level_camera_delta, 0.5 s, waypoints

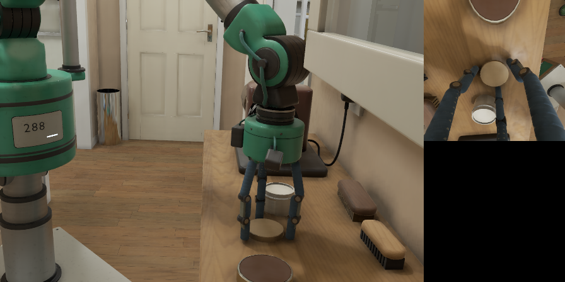R 112 382 709, -1 100 0, -81 0 -59, 79. Camera 397, 1 30 95, 100 -4 0

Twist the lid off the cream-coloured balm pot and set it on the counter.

R500475500500500500507
